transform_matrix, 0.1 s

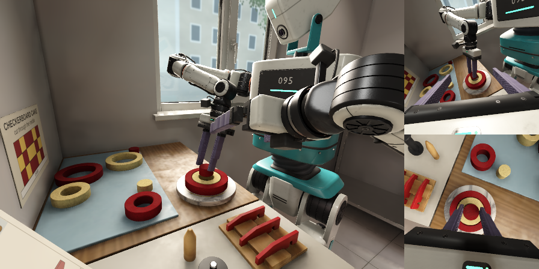R 373 -122 943, 31 1 -95, 4 -100 0, 49. L 419 60 1102, -34 -86 -38, -88 43 -19, 128. Base. Camera 752 323 1209, -61 -75 -26, -78 62 2
right matrix: 0.950 0.043 0.310 0.373 0.041 -0.999 0.012 -0.122 0.310 0.001 -0.951 0.943; gripper: 0.049
left matrix: -0.325 -0.883 -0.339 0.419 -0.273 0.431 -0.860 0.060 0.905 -0.187 -0.381 1.102; gripper: 0.128
base: 0.000 0.000 0.000

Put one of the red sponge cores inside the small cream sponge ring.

right matrix: 0.950 0.042 0.310 0.373 0.041 -0.999 0.012 -0.122 0.311 0.001 -0.951 0.935; gripper: 0.046
left matrix: -0.326 -0.883 -0.339 0.419 -0.273 0.431 -0.860 0.060 0.905 -0.187 -0.381 1.102
